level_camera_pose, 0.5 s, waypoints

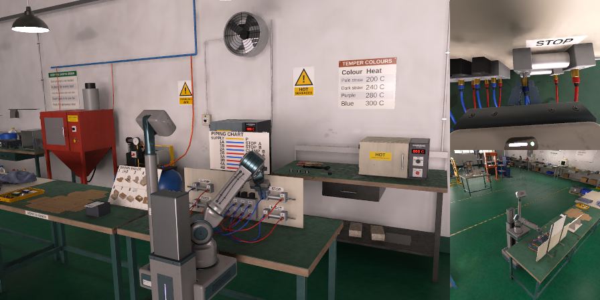R 205 619 2124, 22 89 40, 87 0 -49, 14. Base. Camera 1625, 0 16 99, 100 3 0
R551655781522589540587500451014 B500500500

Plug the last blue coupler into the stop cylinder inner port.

R552655781522588541587500452028
